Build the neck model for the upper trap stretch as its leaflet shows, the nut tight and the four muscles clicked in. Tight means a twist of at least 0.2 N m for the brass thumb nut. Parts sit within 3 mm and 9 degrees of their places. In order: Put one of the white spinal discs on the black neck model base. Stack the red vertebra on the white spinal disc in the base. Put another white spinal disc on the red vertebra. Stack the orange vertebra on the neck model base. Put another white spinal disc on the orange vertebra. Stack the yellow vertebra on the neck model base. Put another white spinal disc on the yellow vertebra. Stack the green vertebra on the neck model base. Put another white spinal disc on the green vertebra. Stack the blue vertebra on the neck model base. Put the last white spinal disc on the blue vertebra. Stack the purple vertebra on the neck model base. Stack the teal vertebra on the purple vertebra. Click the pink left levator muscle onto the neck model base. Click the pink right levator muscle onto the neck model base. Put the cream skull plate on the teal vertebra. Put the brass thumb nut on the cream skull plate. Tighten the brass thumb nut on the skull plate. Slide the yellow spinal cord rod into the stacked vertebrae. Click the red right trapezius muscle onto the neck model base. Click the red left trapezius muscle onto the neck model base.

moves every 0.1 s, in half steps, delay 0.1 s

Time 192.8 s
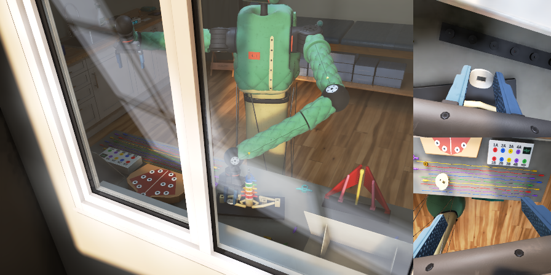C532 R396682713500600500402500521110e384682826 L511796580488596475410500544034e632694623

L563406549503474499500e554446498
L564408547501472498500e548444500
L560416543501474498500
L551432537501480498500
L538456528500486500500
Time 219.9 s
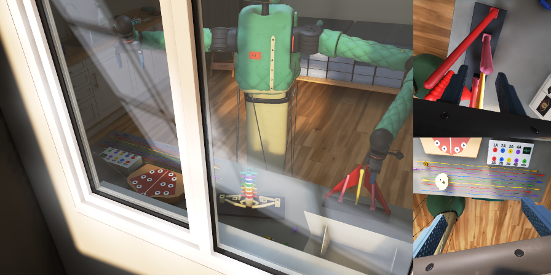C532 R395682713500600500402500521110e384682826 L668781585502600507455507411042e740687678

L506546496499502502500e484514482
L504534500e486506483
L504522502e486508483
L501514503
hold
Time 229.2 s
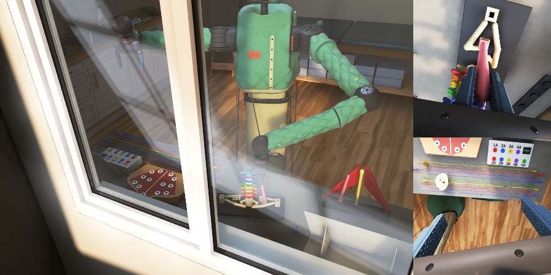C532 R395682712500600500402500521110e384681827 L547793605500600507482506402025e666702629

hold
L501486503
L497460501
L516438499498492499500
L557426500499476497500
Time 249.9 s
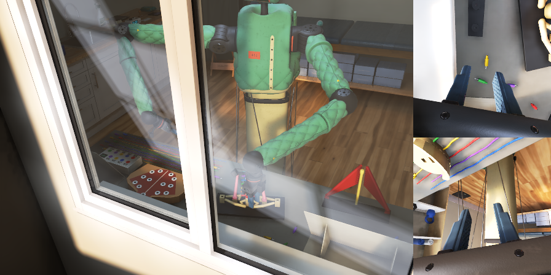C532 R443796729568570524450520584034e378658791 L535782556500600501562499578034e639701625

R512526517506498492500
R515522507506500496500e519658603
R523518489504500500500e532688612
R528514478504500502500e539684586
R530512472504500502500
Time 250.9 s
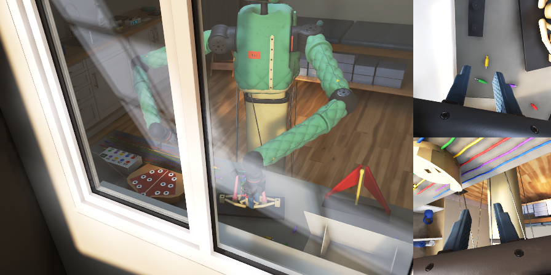C532 R453807721569566531449513585034e387716814 L535782556500600501562499578034e639701625

R526518459
R505518485503500503500
R495512502
hold
hold
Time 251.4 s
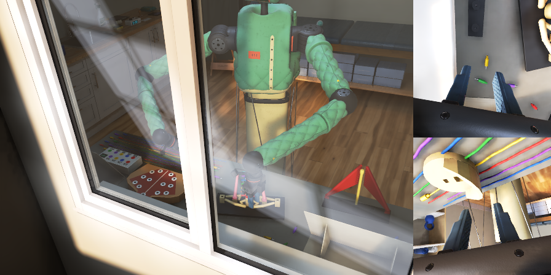C532 R458812712566567534448507585034e392731809 L535782556500600501562499578034e639701625

hold
R509510504
R516526508498502499500
R524538511
R525542512500502500500
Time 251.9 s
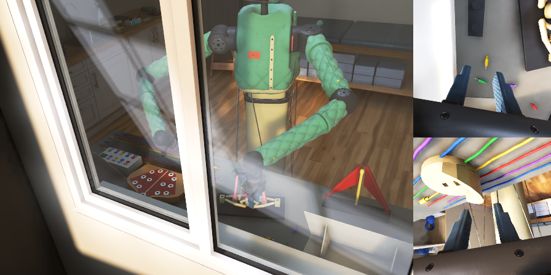C532 R459815712567567534449508586034e393733809 L535782556500600501562499578034e639701625

R522540510499502502500
R518536508499502502500
R513526506
R511518505
R505508503
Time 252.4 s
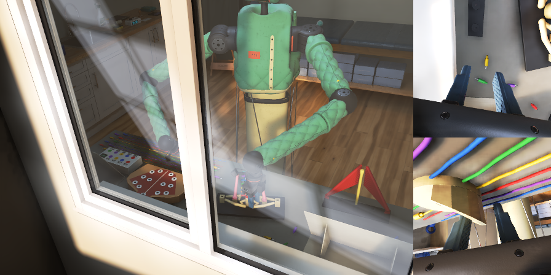C532 R464826714567567533450508586034e397740810 L535782556500600501562499578034e639701625

hold
hold
R501496503500502500466
hold
hold
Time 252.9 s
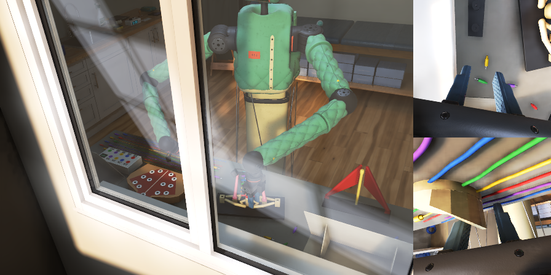C532 R464827715567567532450508586034e397741810 L535782556500600501562499578034e639701625

R504498502
hold
hold
R501496503
R501488503
R502476501
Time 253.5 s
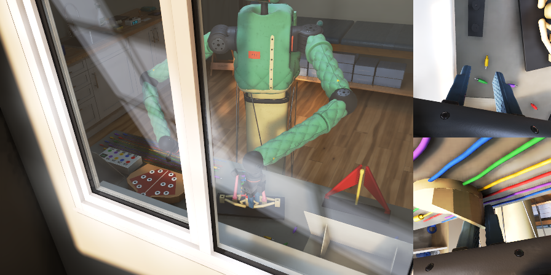C532 R464826715567567532451509587010e397740810 L535782556500600501562499578034e639701625

R502464501
R502456501
R501454503
R502458501
R501474503
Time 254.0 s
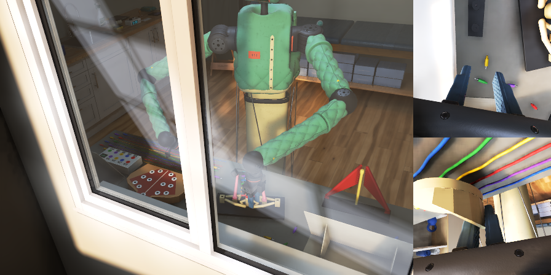C532 R464818715567567532451508587010e394735810 L535782556500600501562499578034e639701625

hold
hold
hold
hold
R514472498498500499500
R527444488495504496500
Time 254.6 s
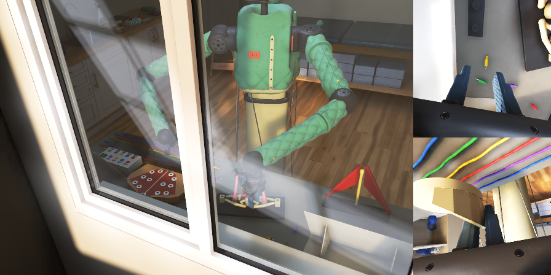C532 R464815715567567532451508587010e393733811 L535782556500600501562499578034e639701625

R539416467484518491500e498490510
R549400446474530484500
R554390435466538478500
R555382428464542473500
R555384428473538472500
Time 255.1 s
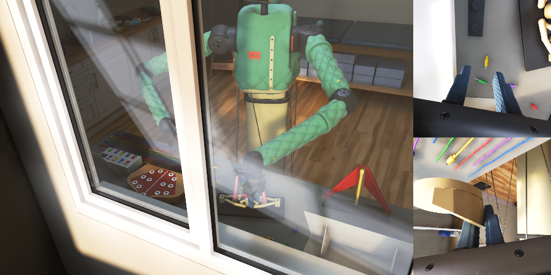C532 R475794704578563508469527591010e392727815 L535782556500600501562499578034e639701625

R558384427482534472500
R561388429498524475500
R564398433510516478500e518566438
R571412431516512485500e532596420
R573434437515510491500e539598410
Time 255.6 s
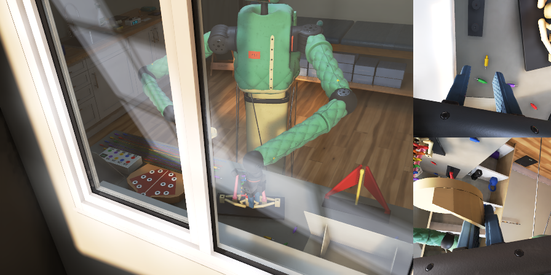C532 R488768687587545482498539592010e395735813 L535781556500600501562499578034e639701625

R573446432513508495500e550606395
R566458424513508500500e554598384
R565470416513508501500e549580370
R563484410513508506500e539554364
R568494406513508510500e543542355
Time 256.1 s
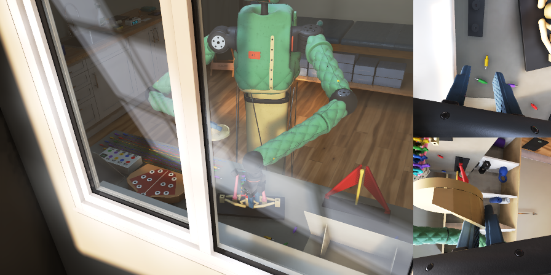C532 R505755669588543481508526596010e406759788 L535782556500600501562499578034e639701625

R573506399513508515500
R575514398511508518500
R578522397511508520500
R576524401508508521500
R573522408507508519500
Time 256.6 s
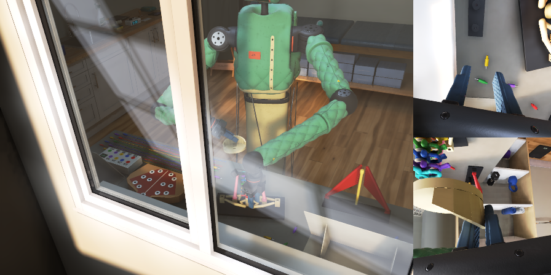C532 R526757640580557482512515598010e418767751 L535782556500600501562499578034e639701625

R563520421506506516500
R544520443504504511500
R529518465502504505500
R513512486
hold
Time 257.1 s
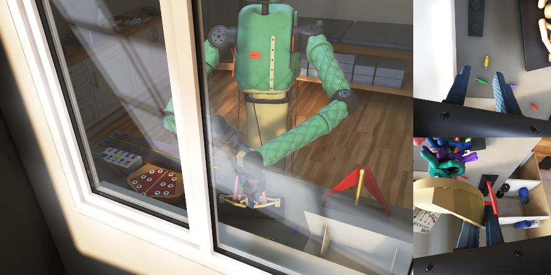C532 R540763621572567482515511598010e432768728 L535782556500600501562499578034e639701625

hold
hold
hold
hold
hold
R502496501
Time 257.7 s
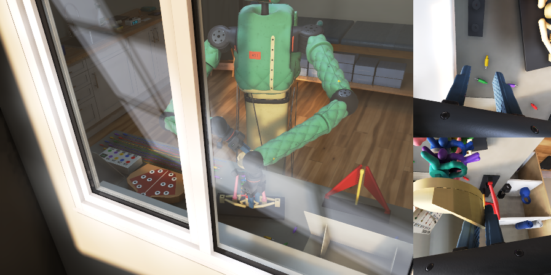C532 R540764620572567481515511598010e432769728 L535782556500600501562499578034e639701625

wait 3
R502500501
R500504500499500502500
R498508499
R500508500
R502508501502500501500
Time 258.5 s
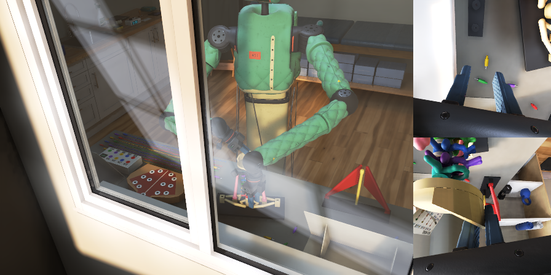C532 R540765619572567481515511598010e432769728 L535782556500600501562499578034e639701625

R502508501
R502508501
R503510503
R503510503
R501508503
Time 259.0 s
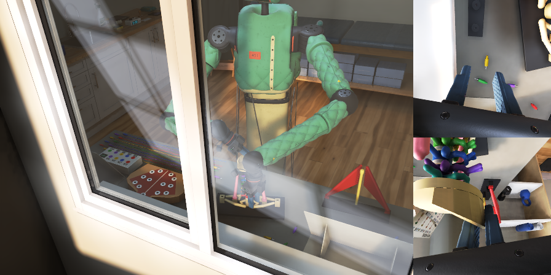C532 R540768619571568482515510598010e433770729 L535782556500600501562499578034e639701625

R502508501
R504508502
R504508502
R502508501
R502508501
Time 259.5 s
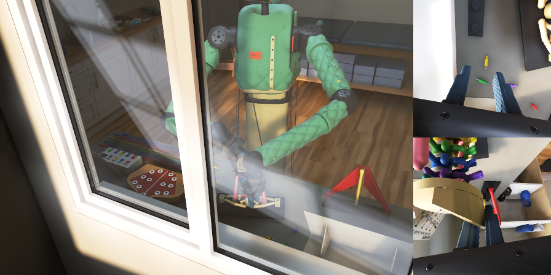C532 R540771619571568482515510598010e433770730 L535782556500600501562499578034e639701625

R501504503
R501500503
hold
hold
R502498501499500502524
hold
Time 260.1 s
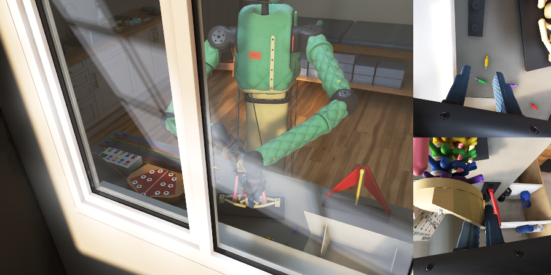C532 R540773619572567482515510598010e433771730 L535782556500600501562499578034e639701625

hold
hold
R498492504
R490480507
R481468507
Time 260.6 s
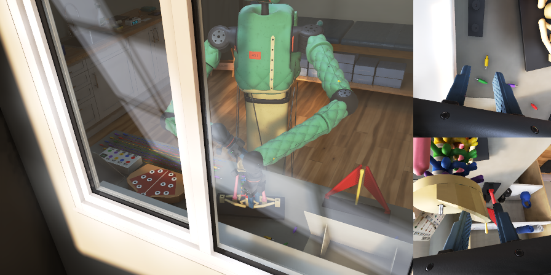C532 R539772620571568482515511598034e433771730 L535782556500600501562499578034e639701625

R474462508
R469460505499500502500
R461460499495500506500
R451458491492498512500
R437454480489498519500
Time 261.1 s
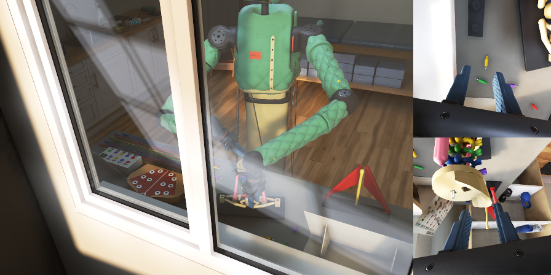C532 R530763620569569480515513598034e427766731 L535782556500600501562499578034e639701625

R420448468483496527500
R408446460480494535500
R399440456479494536500
R394436453481496537500
R399438456483496532500 L498492508500500500510
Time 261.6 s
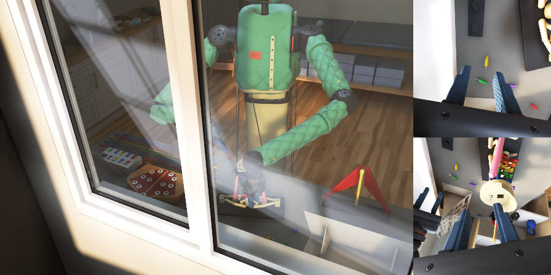C532 R506749610550582470504532595034e416751726 L535782556500600501562499578034e639701625

R399436456488496521500 L493480521
R407440462496498509500 L478472543498500504500
R413442464 L456472572498502508500
R434452472 L439478595498504510500
R453464478 L431482607499510513500e484514501
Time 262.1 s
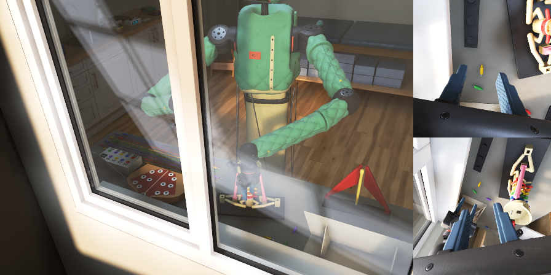C532 R483735600540585466498538592034e408737723 L529778564498600500562502578044e641700625

R466476487 L427486612498514514500e479516502
R485486495 L427492612496516514500e472522503
L428496614497520512500e463526503
L429500615498522510500e457522502
L429506617497524507500e450522503
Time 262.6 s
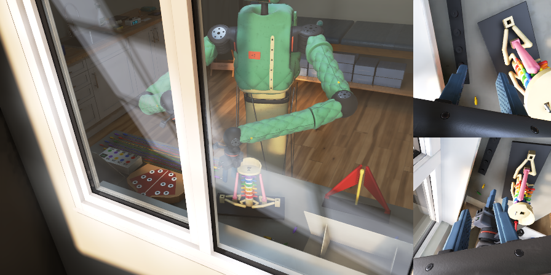C532 R475730596540585466498538593034e407733722 L508775595486599498572512568044e640703625

L434512615496526505500e443524505
L440522616495530502500e440526506
L449534611496530500500e439528507
R504496500499500502500 L455546612497532497500e431530510
L462554610496534494500e428532513
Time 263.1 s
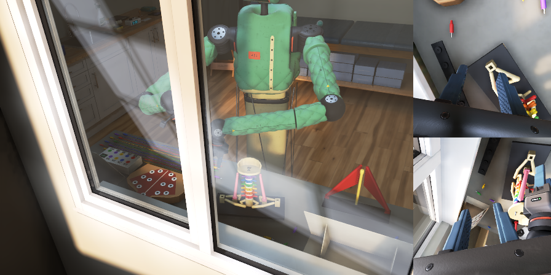C532 R475731596539585466498538592034e407734721 L491782625483599498587516547044e627707626

R504496502 L468564608496534489500e426536517
L469570607497534488500e420538520
L468574604499534488500e414538524
L468578598500534487500
L471576592500530487500
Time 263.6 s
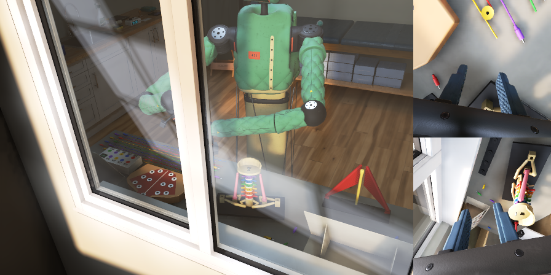C532 R475730596539585466498538592034e407733721 L482801652493600499598507517044e609715630

L475570588501524489500
L483556569501516494500e445536530
L492544547e463528523
L498528528
L501512512
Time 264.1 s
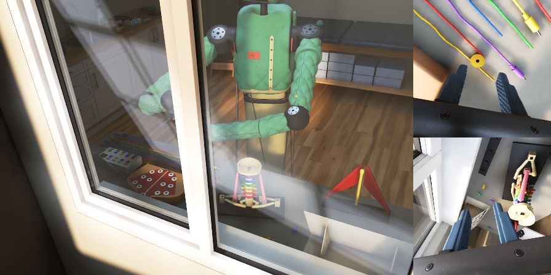C532 R475730596539585466498538592034e407733721 L476816669500600500600500501044e593724637

L503502503
hold
hold
L496514500
L491534496
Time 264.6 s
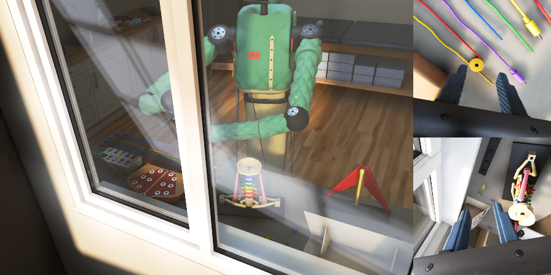C532 R475730596539585466498538592034e407733721 L476818671500600500600500502044e593725638

L491546496
L495544496500500500500e478524519
L500536500
L503524499
L502510501
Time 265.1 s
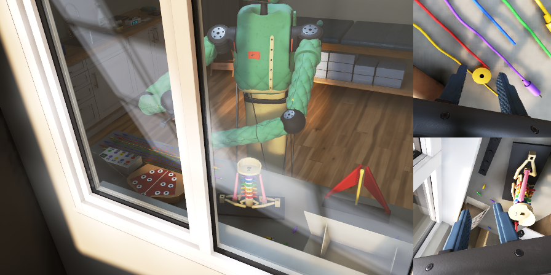C532 R475731596539585466498538592034e407733721 L474830670500600500600500502044e590731641

L502500501
hold
L502498501500500500460
L502498501500500500460
L502496501500500500460
L504496502500500500474
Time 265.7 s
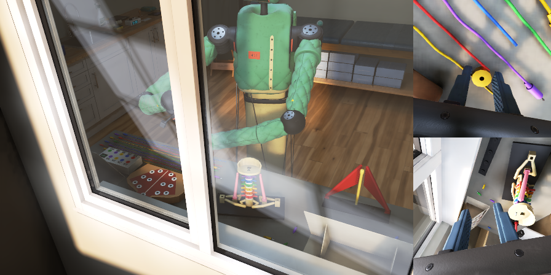C532 R475730596539585466498538592034e407733721 L474831669500600500600500502026e590732642

hold
hold
L501490503
L501480503
L502468501
L502460501
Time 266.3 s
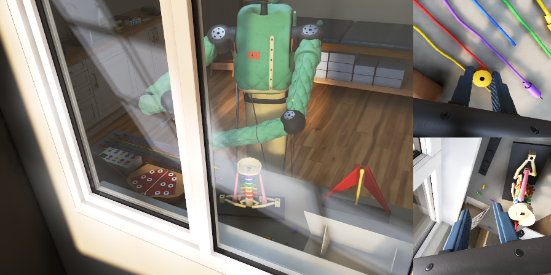C532 R475730596539585466498538592034e407733721 L474829670500600500600500502025e590731641

L502456501
L504458502e494480493
L504466502
hold
L501494503
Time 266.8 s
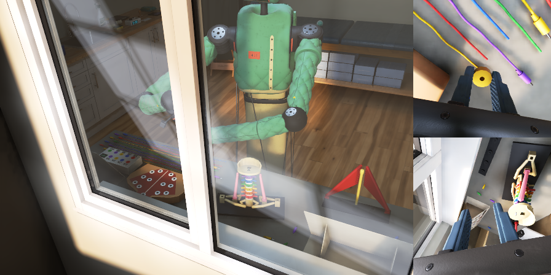C532 R475730596539585466498538592034e407733721 L475820669500600500600500502025e591726639

hold
hold
L514480489500496500500
L525460474502490501500
L542436457506478501500
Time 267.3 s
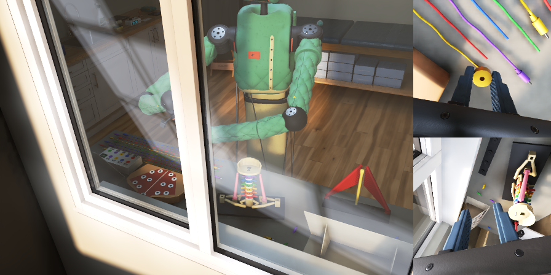C532 R475731596539585466498538592034e407733721 L475818669500600500600500503025e592725638

L557422449509466500500e566474471
L561410444512458499500e571468471
L561406444512454497500e571470475
L560404442513450495500e569470479
L558408441511448494500e566470482
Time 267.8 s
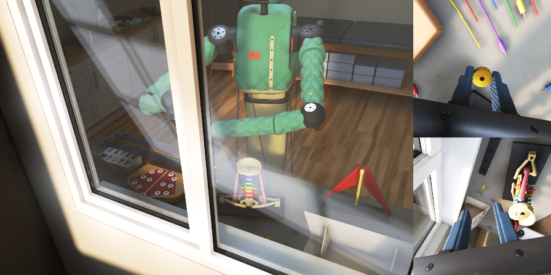C532 R475730596539585466498538592034e407733721 L488798655499600508594498533025e611717630

L556408436507450494500e560466484
L556408431503452493500e555462486
L558408427499452493500e552456487
L560414426496456494500e552454488
L566424424494462495500e553456491
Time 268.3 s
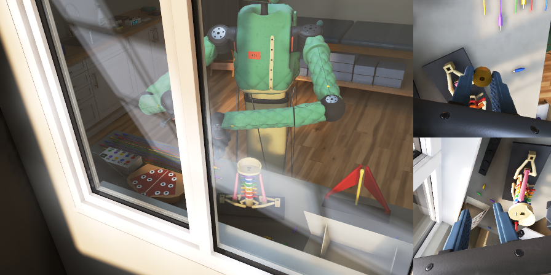C532 R475730596539585466498538592034e407733721 L503775637499599513570491571025e629706626

L571432418491468496500e558458494
L580456416488480497500e563468498
L584480418486494498500e563480502
L584504428487500499500e561492506
L572522445489502499500e551502508
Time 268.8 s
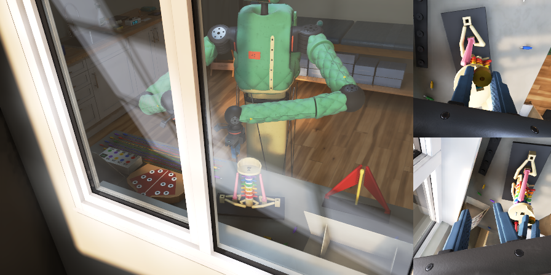C532 R475730596539585466498538592034e407733721 L522761616500600504551496586025e648696625

L552530464494502499500
L532528479
L514516493
hold
hold
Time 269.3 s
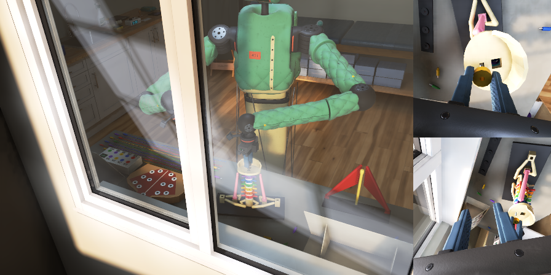C532 R475730596539585466498538592034e407733722 L534768606500600500552500585025e658697626

hold
hold
hold
hold
hold
L503496503
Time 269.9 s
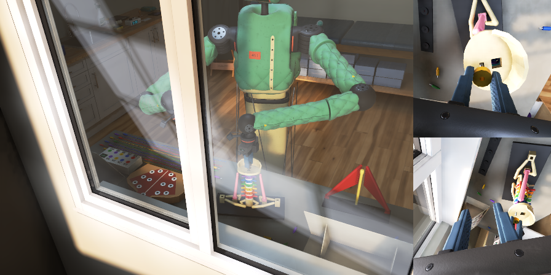C532 R475730596539585466498538592034e407733721 L534768606500600500552500585025e658697626

hold
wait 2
L502502501
L502508501500502500500
L502510501
L502506501
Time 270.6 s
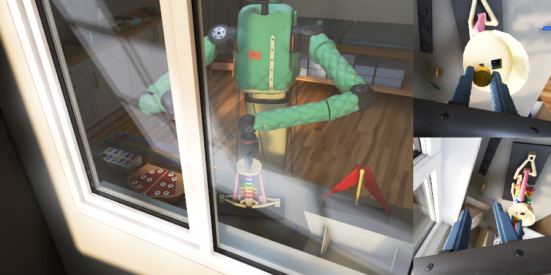C532 R475730596539585466498538592034e407733721 L534769607500600500553500585025e658697626

L502504501
L502504501
L502504501
L504504502
L504504502
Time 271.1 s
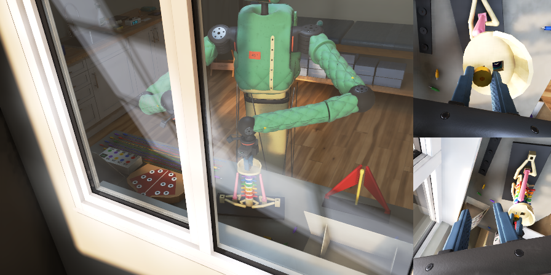C532 R475730596539585466498538592034e407733721 L534771606500600500553500585025e658698627

L504504502
L501504503
L501502503
hold
hold
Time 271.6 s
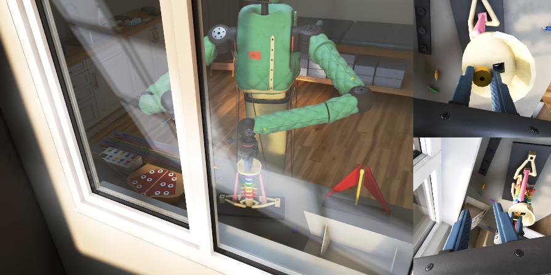C532 R475730596539585466498538592034e407733721 L534773606501600500553500585025e657699627

L504500502
L502502501
L501502503500516500500
L501500503500548500500
L501500503500570500500
L501500503500578500500
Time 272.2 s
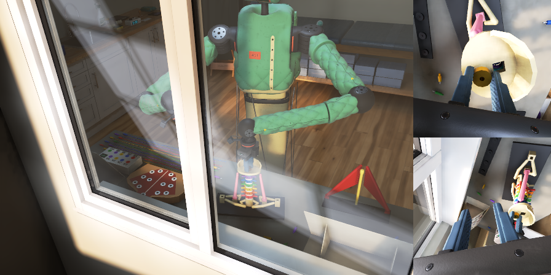C532 R475730596539585466498538592034e407733721 L534774606501600500565500576025e657699627

L501500503500576500500
L501500503500578500500
L501500503501576498500
L501500503501578498500
L501500503500578500500
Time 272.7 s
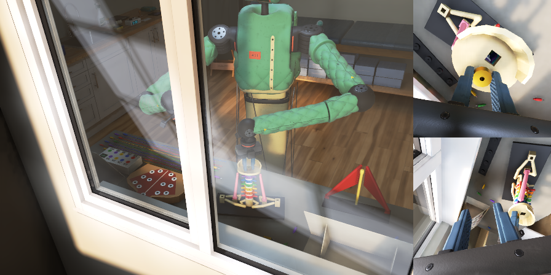C532 R475730596539585466498538592034e407733721 L534774606500600499599500517025e657698626

L501500503500576500500
L501500503500576500500
L501500503500576500500
L501500503500576500500
L501500503500576500500
